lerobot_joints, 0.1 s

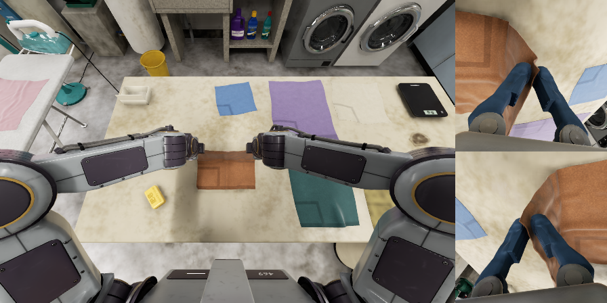R joints 133 11 45 108 45 -13 -88, 425 -105 957, 31 0 -95, -95 0 -31, 1. L joints 136 11 40 110 41 -13 -88, 424 120 957, 31 0 -95, 95 0 31, 2. Torso joints 462. Base. Head 0 69. Camera 216 0 1479, 36 0 -93, 0 -100 0
{"right_j1.pos": 133.1, "right_j2.pos": 10.9, "right_j3.pos": 44.9, "right_j4.pos": 107.7, "right_j5.pos": 45.4, "right_j6.pos": -12.7, "right_j7.pos": -88.1, "right_grip.pos": 2, "left_j1.pos": 135.9, "left_j2.pos": 11.2, "left_j3.pos": 40.2, "left_j4.pos": 109.8, "left_j5.pos": 41.2, "left_j6.pos": -13.0, "left_j7.pos": -88.4, "left_grip.pos": 2, "t1.pos": 461.6, "forward.pos": 0.0, "left.pos": 0.0, "turn_left.pos": 0.0, "pan.pos": 0.1, "tilt.pos": 68.8}

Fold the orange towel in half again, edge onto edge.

{"right_j1.pos": 132.3, "right_j2.pos": 10.2, "right_j3.pos": 44.2, "right_j4.pos": 104.9, "right_j5.pos": 45.0, "right_j6.pos": -13.7, "right_j7.pos": -89.6, "right_grip.pos": 0, "left_j1.pos": 134.9, "left_j2.pos": 10.5, "left_j3.pos": 39.5, "left_j4.pos": 106.7, "left_j5.pos": 40.7, "left_j6.pos": -14.2, "left_j7.pos": -89.9, "left_grip.pos": 0, "t1.pos": 461.6, "forward.pos": -7.9, "left.pos": 0.0, "turn_left.pos": 0.0, "pan.pos": 0.1, "tilt.pos": 68.8}
